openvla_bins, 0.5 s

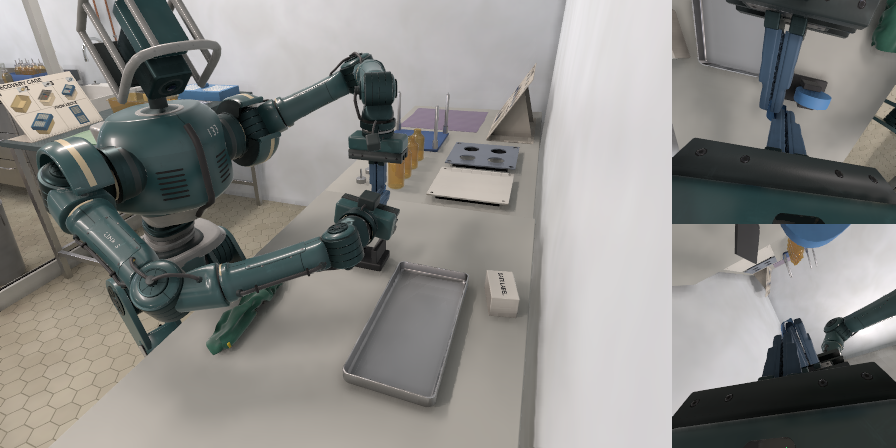R 96 -57 884, 40 -45 79, -91 -29 30, 1. L 89 -71 914, 5 88 47, -91 -15 38, 2. Base. Camera 1440, -5 -88 -48

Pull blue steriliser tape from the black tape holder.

133 129 127 152 102 173 1 128 128 128 128 128 128 11 128 128 128
